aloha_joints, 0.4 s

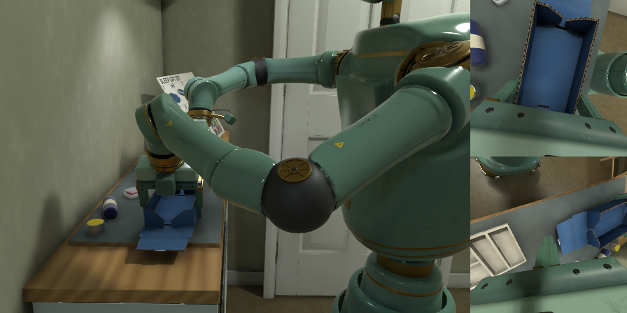R joints 98 45 -98 103 -100 70 -144, 510 -128 54, 1 42 -91, 4 91 42, 0. L joints 71 31 -59 92 111 -107 -5, 539 107 41, -1 -34 -94, -100 2 1, 95. Torso joints 252. Base. Camera 424 818 349, -1 -96 -26, -100 1 1
[1.242, 0.539, -1.030, 1.602, 1.942, -1.874, -0.088, 0.86, 1.713, 0.782, -1.704, 1.790, -1.745, 1.226, -2.505, 0.00, 0.252, 0.000, 0.000, 0.000]

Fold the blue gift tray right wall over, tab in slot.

[1.244, 0.528, -1.034, 1.599, 1.936, -1.871, -0.083, 0.81, 1.710, 0.786, -1.703, 1.795, -1.746, 1.218, -2.511, 0.00, 0.252, 0.000, 0.000, 0.000]
